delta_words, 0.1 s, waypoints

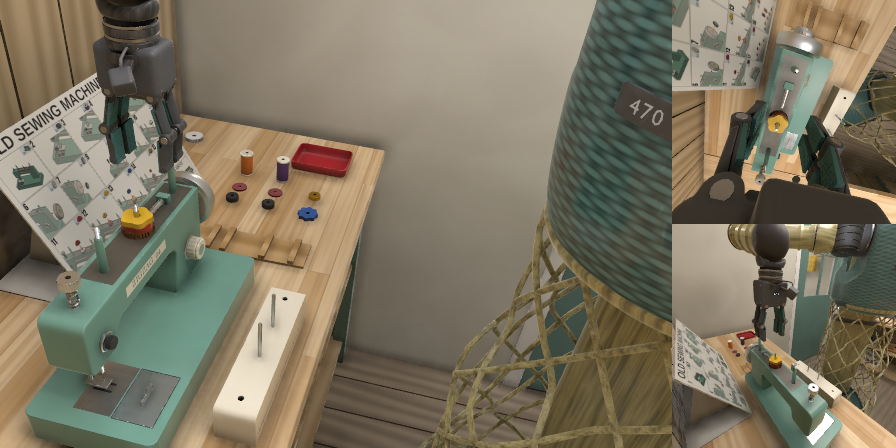R -220 394 697, 0 100 1, 98 0 -22, 56. Base. Camera 694, 5 58 81, 100 -9 0

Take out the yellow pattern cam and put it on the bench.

R left 10 down 12 near 34 tipaway 0 B500500500
